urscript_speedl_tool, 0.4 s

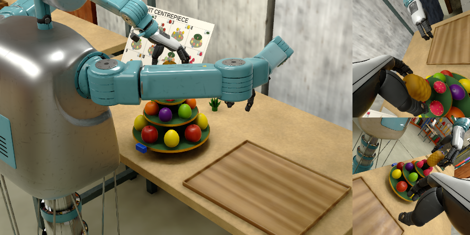R 178 814 1453, 0 100 0, -85 0 52, 42, tips 15 18 124, 21 75 126, 4 75 125. L -36 759 1598, 0 100 0, -100 0 -7, 76, tips 15 -1 124, 21 -92 125, 4 -92 125. Base. Camera 1897, -1 51 86, 100 2 0

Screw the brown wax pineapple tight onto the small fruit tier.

speedl(in_tool([0.000, 0.000, 0.000, 0.00, 0.00, 0.00]), a=5) # right
rq_move(143) # right
set_thumb([0.000, 0.000, 0.000]) # right
set_index([0.000, 0.000, 0.000]) # right
set_middle([0.000, 0.000, 0.000]) # right
speedl(in_tool([-0.001, 0.000, -0.002, -0.02, 0.02, -1.71]), a=5) # left
rq_move(52) # left
set_thumb([0.000, 0.000, 0.000]) # left
set_index([0.000, 0.000, 0.000]) # left
set_middle([0.000, 0.000, 0.000]) # left
set_base([0.000, 0.000, 0.000])
